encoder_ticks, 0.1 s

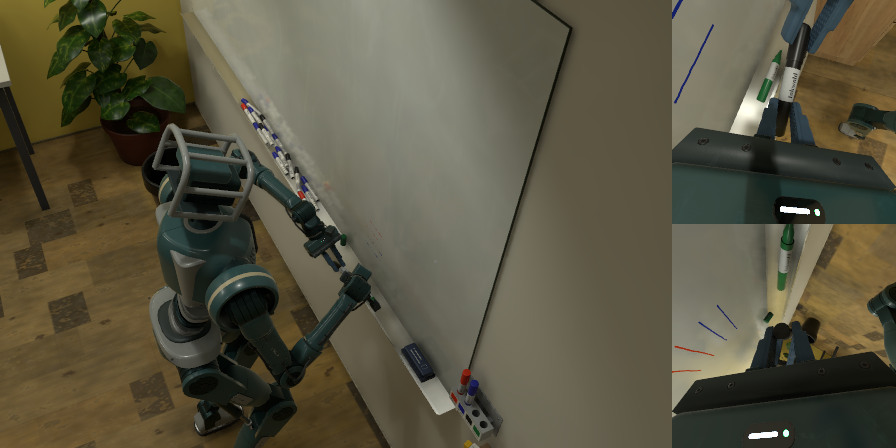R joints 12 9 -7 118 48 -95 86, 438 -84 885, 30 66 -69, -74 -29 -61, 23. L joints 60 39 -82 116 -127 50 -5, 431 3 861, 31 -58 -75, -95 -18 -26, 18. Torso joints 375. Base. Camera -232 -1250 2519, 32 62 -72, 90 -44 2
2187,2145,1969,3396,2594,968,3021,23,2732,2493,1117,3365,605,2618,1987,18,375,0,0,2048

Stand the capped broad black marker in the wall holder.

2188,2148,1977,3395,2602,966,3020,0,2730,2495,1118,3365,607,2611,1982,0,375,0,0,2048
